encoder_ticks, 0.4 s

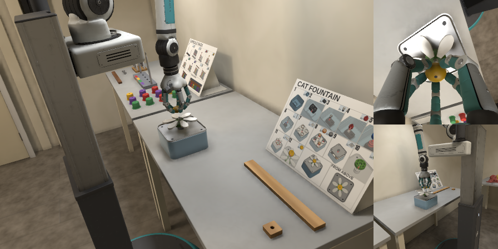R joints -18 49 140 0 -8 -72, 320 85 187, 0 0 -100, 0 100 0, 36, tips 0 -26 146, 25 -9 146, 16 21 146, -15 21 146, -25 -8 146. Torso joints 973. Base. Camera -122 -983 686, 36 82 -45, 87 -46 -14
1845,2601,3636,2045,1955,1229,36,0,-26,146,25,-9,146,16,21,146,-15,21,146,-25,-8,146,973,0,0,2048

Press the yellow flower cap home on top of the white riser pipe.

1843,2639,3613,2043,1939,1232,21,0,-18,142,13,-4,140,10,13,141,-9,11,141,-14,-6,140,973,0,0,2048
